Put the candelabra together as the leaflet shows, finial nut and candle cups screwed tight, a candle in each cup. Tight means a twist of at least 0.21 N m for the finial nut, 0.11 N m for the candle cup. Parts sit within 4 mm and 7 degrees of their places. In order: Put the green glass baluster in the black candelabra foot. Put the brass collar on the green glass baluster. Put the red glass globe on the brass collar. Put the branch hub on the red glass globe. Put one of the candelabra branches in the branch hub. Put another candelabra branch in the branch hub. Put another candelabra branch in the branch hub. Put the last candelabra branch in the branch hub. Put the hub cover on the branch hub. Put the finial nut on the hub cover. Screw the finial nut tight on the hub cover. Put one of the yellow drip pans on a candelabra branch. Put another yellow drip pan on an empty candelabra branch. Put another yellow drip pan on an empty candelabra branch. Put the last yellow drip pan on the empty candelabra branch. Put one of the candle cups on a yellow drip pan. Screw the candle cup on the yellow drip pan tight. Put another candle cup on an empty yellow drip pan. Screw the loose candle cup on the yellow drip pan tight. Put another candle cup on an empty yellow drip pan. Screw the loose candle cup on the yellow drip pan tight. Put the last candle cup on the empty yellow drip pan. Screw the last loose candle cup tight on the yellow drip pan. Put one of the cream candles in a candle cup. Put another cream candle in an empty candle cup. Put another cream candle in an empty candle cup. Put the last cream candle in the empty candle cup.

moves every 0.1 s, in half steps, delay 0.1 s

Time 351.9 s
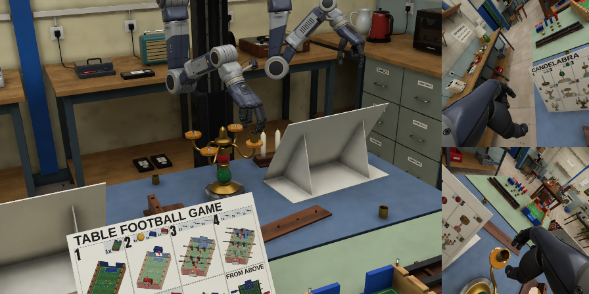C522 R520633615499600500561500421044t514518624i524576625m506576625r490541564l478539559e461614689 L619607709500600499423500564043t515493624i515413626m506456574r490460566l479461560e552614728

R398488482500492500500
R393494496500492500500
R392500510500494500500
R395504517500494500500
R398510525500492500500
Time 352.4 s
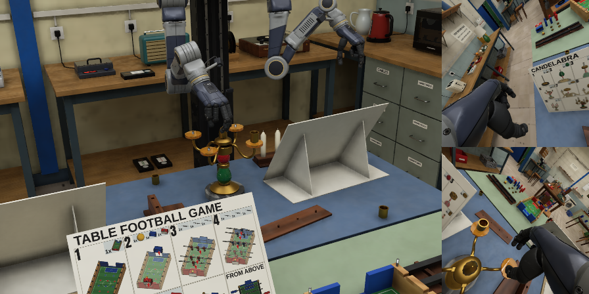C522 R491629609500600500566500425044t514518624i524576625m506576625r490541565l478539559e458615692 L619607709500600499423500564043t515493624i515413626m506456574r490460566l479461560e552614728

R400518530500492500500
R404526535501492502500
R406532541501492502500
R410538546502494499500
R418544549502494499500
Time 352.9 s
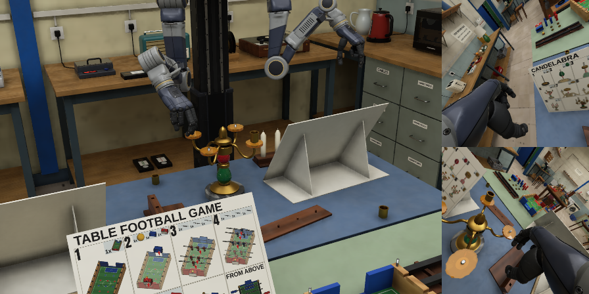C522 R464634617500600499572500430044t514518624i524576625m506576625r490541565l478539559e457615701 L619607709500600500423500564043t515493624i515413626m506456574r490460566l479461560e552614728

R426552552501494502500
R432558552501494502500
R440562556501494502500
R445568558500494500500
R454574559500494500500
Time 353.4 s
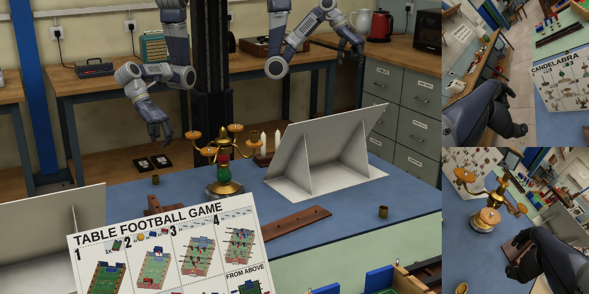C522 R444649631500600500575500434044t514518624i524576625m506576625r490541565l478539559e460615709 L619607709500600499423500564043t515493624i515413626m506456574r490460566l479461560e552614728

R466578556
R475578553501496502500
R485574549
R491566542500498500500
R497558536500498500500
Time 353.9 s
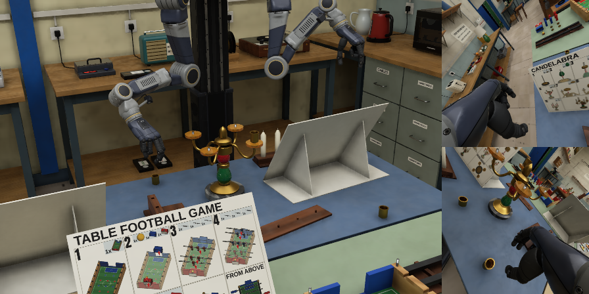C522 R436670646500600500578500437044t514518624i524576625m506576625r490541565l478539559e463614714 L619607709500600500423500564043t515493624i515413626m506456574r490460566l479461560e552614728

R500546528
R502534521
R501520513
hold
hold
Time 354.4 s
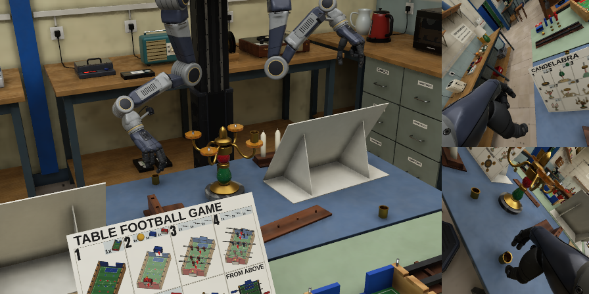C522 R435682652500600500578500438044t514518624i524576625m506576625r490541565l478539559e464614717 L619607709500600499423500564043t515493624i515413626m506456574r490460566l479461560e552614728

R502516499
R504532499
R501536497
R499534498
R498528501
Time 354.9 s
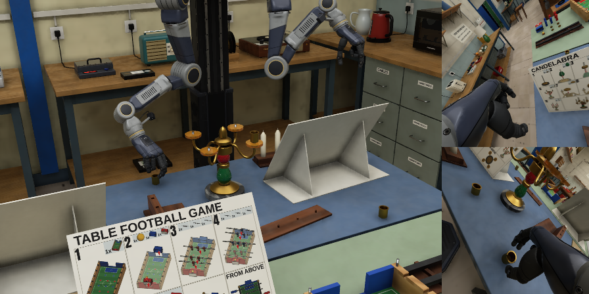C522 R436688652500600500578500438044t514518624i524576625m506576625r490541565l478539559e464614715 L619607709500600500423500564043t515493624i515413626m506456574r490460566l479461560e552614728

R499520503
R499510503
hold
hold
Rt501504500i500497500m500496500
Rt501512500i500489500m500488500
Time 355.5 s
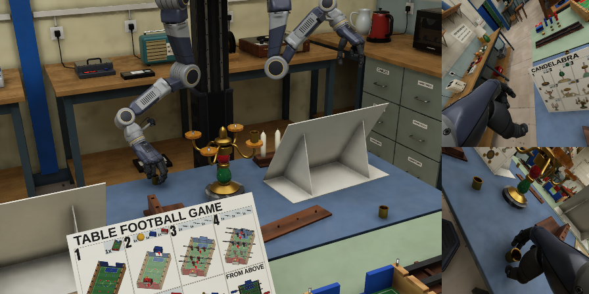C522 R436693651500600500578500438044t514518624i524576625m506576625r490541565l478539559e463614713 L619607709500600499423500564043t515493624i515413626m506456574r490460566l479461560e552614728

Rm500488500
Rt500510500i500489500m500488500
Rm500495500
Rt500499500i500501500m500499499
Rt500506498i499500499m500497498
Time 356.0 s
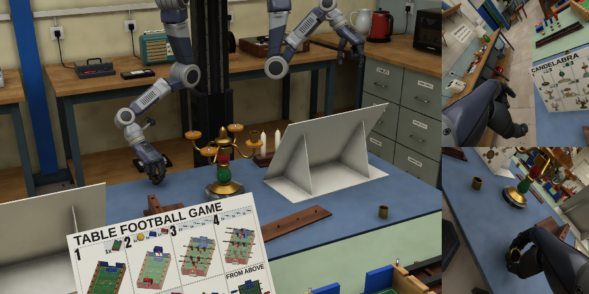C522 R436692651500600500578500438022t515527625i524564625m506564626r490541565l478539559e463614713 L619607709500600500423500564043t515493624i515413626m506456574r490460566l479461560e552614728

Rt501513496i499496499m500494497r500500497l500500497
R501496502t502517495i499493498m500492497l501500497
R501474502r500500497
R501446502i499492498m500490497r500500497l501501498
R502420499t501515496l501500498
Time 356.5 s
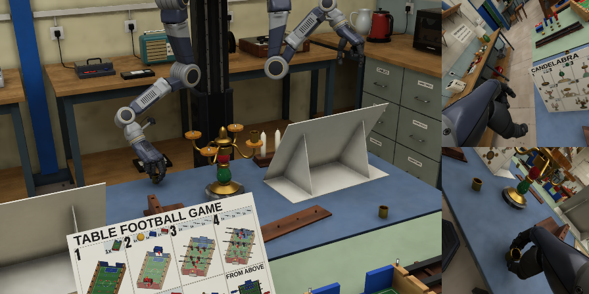C522 R436692652500600500578500438020t516529624i524565625m506564625r490541563l479539557e464614714 L619607709500600500423500564043t515493624i515413626m506456574r490460566l479461560e552614728

R507404495r500500497l500500498
R513396490r500501497l500500498
R519394484
R527396476t501516495r500501497l500501498
R533400470
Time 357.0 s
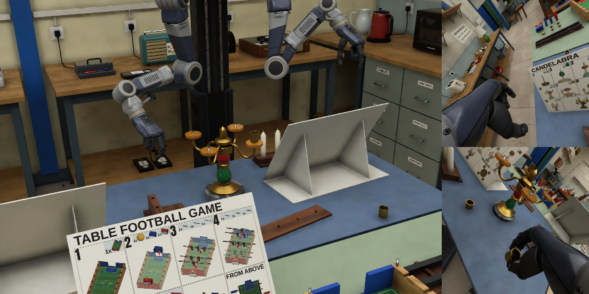C522 R439665649500600500578500438020t516529624i524564625m506563626r490541558l479540553e465613720 L619607709500600499423500564043t515493624i515413626m506456574r490460566l479461560e552614728

R541406462
R548414458r499501499l500501499
R554422451
R560432444
R566442438
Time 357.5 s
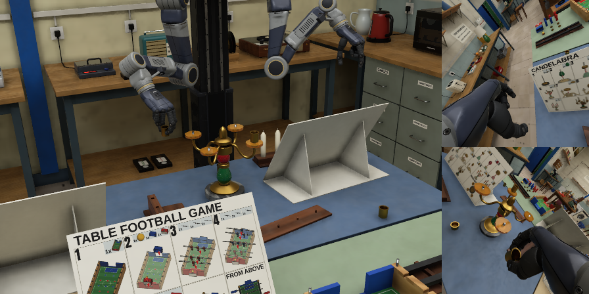C522 R451640638500600500578501438020t516529624i524564625m506564626r490542556l478542551e461614714 L619607709500600500423500564043t515493624i515413626m506456574r490460566l479461560e552614728

R571452434
R574464430497498499500
R576474432
R575484432
R570494436
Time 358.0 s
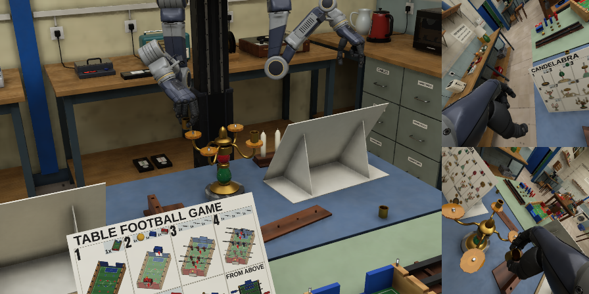C522 R471628619500600500579500439020t516529624i524564625m506564626r490542556l478542551e457615697 L619607709500600499423500564043t515493624i515413626m506456574r490460566l479461560e552614728

R560506444
R549514455
R533518470
R521520481
R510514492
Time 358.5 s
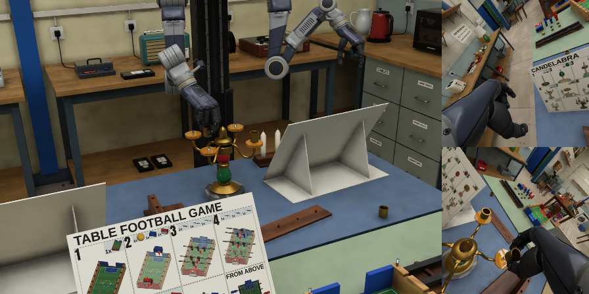C522 R487630605500600500579500439020t516529624i524564625m506564626r490542556l478542551e458613686 L619607709500600500423500564043t515493624i515413626m506456574r490460566l479461560e552614728

hold
R499498503500500500500
hold
hold
R492512501
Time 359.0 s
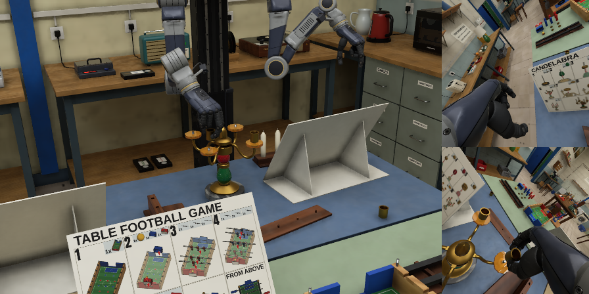C522 R488632604500600500579500439020t516529624i524564625m506564626r490542556l478542551e458613686 L619607709500600500423500564043t515493624i515413626m506456574r490460566l479461560e552614728

R487522501
R490524502
R494518502
R497510503
R499502503497500499500
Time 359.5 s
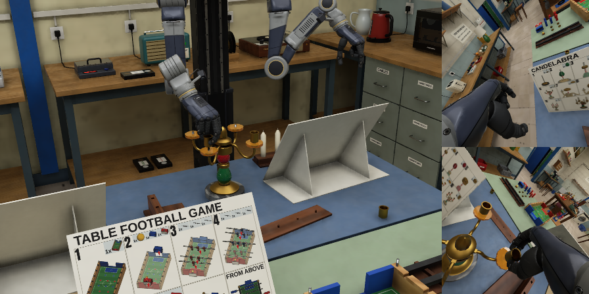C522 R486637603500600500579500439020t516529624i524564625m506564626r490542556l478542551e458614688 L619607709500600499423500564043t515493624i515413626m506456574r490460566l479461560e552614728

hold
hold
hold
R498502501
R498508501
R499510503
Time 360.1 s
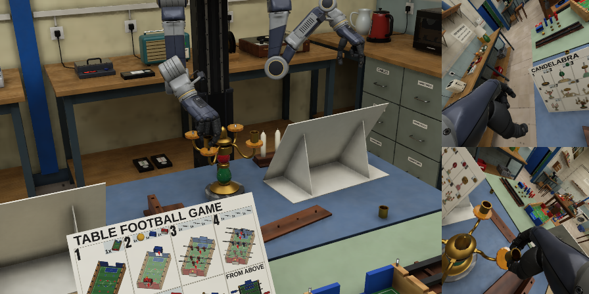C522 R486638603500600499579499439020t516529624i524564625m506564626r490542556l478542551e458614688 L619607709500600499423500564043t515493624i515413626m506456574r490460566l479461560e552614728

R499510503
Rm499490496r500501500
R499498503
hold
hold
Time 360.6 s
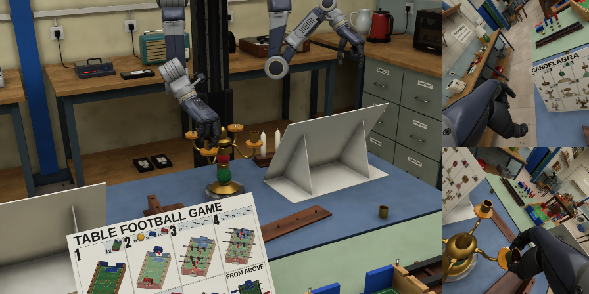C522 R486639603500600499579499439020t516529624i524564625m506563626r490543556l478542551e458614689 L619607709500600499423500564043t515493624i515413626m506456574r490460566l479461560e552614728

hold
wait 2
R498498501500522500500
R496498501501546502500
R496500501501568502500
R496500501500584500500
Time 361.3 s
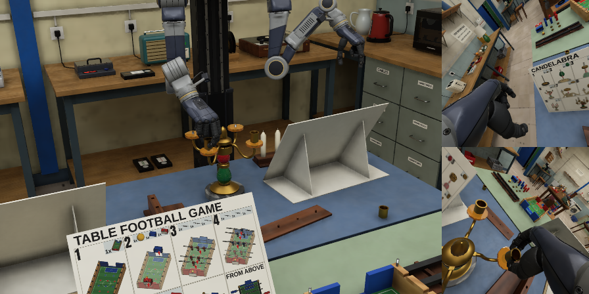C522 R486639603500600499572500430020t516529624i524564625m506563626r490543556l478542551e458615692 L619607709500600500423500564043t515493624i515413626m506456574r490460566l479461560e552614728

R497500503500592500500
R497500503500594500500
R497500503498594501500
R499500503501594502500
R498500501500596500500
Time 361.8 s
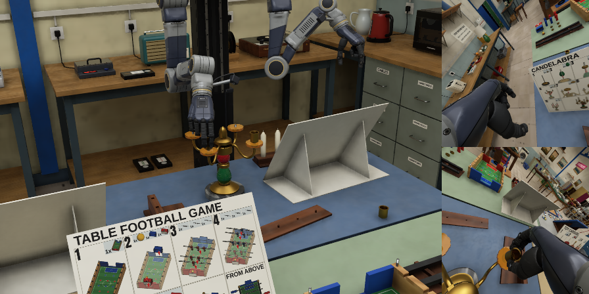C522 R486639604500600500490500400019t516529624i524564625m505563626r490543556l478542551e458615697 L619607709500600500423500564043t515493624i515413626m506456574r490460566l479461560e552614728

R498500501500596500500
R498500501500594500500
R498500501500590500500
R498500501501576502500
R498498501501556502500
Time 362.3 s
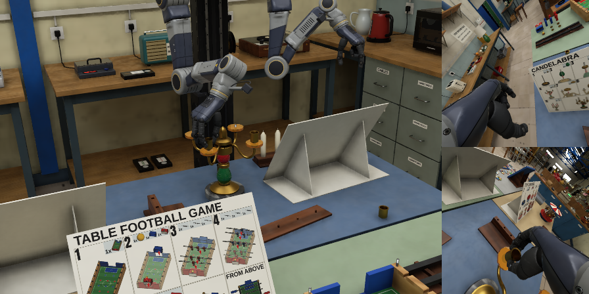C522 R486639603499600500421499438019t516529624i524564625m505563626r490543556l478542551e468612682 L619607709500600499423500564043t515493624i515413626m506456574r490460566l479461560e552614728

R498498501500530500500
hold
hold
hold
Rt501512497i499495498m500493497
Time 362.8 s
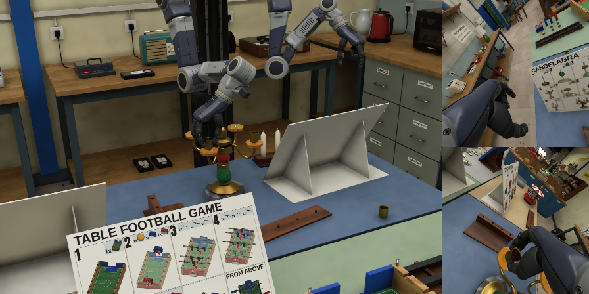C522 R486639603498600500405498469019t515529624i524564625m505563626r490543556l478542551e473609676 L619607709500600499423500564043t515493624i515413626m506456574r490460566l479461560e552614728

R498500501499492498500t500504499i500498499m500498499
R497500503499472498500t500499500i500501500m500501500
R497500503500448500500t500498500i500502500m500502500
R499500503500422500500t500497500i500503500m500503500
R498500501502402499500t500497500i500504500m500504500
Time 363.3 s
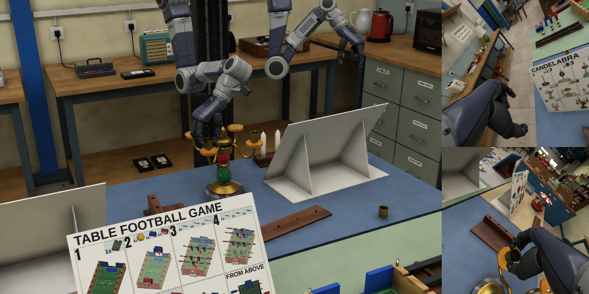C522 R486639603499600500411499455022t515527624i525565625m505564626r490543556l478542551e469611681 L619607709500600499423500564043t515493624i515413626m506456574r490460566l479461560e552614728

R496498501500394500500
R497498503499392498500t500499500m500504500r500498503l501498502
R499498503499398498500i499501500r500499503l501497503
R497498499497404499500m501501499r500498506l501498506
R497500499499406498500r500500504
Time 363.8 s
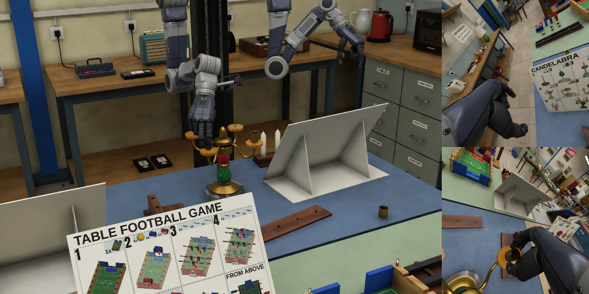C522 R486639604499600501492501400031t515524624i524569625m505570626r490542558l479540553e458615697 L619607709500600499423500564043t515493624i515413626m506456574r490460566l479461560e552614728

R497500499499406498500m501500500r500500502
R498500501499402498500r500500502l500500502
R498498501499396498500r500500502l500500502
R497498499501392497500r500500502
R500498500502392499500r500500502
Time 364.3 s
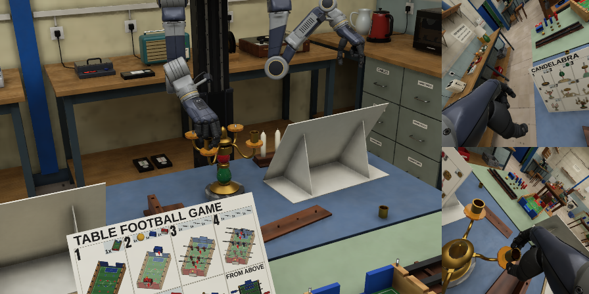C522 R486639603499600499575500434031t515524624i524570625m507570625r490541564l479539558e458614690 L619607709500600499423500564043t515493624i515413626m506456574r490460566l479461560e552614728

R500498500502400499500
R498498501502420499500r500499501
R499496503499446498500r500499501
R500496504499476498500
hold
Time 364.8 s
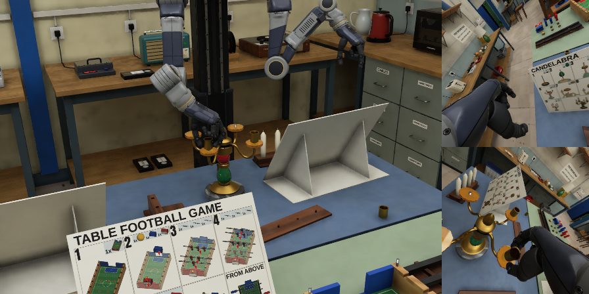C522 R486639603501600499600499509031t515524624i524570625m507570625r490540566l479539559e456608670 L619607708500600500423500564043t515493624i515413626m506456574r490460566l479461560e552614728

hold
R499500503
hold
hold
R500500500
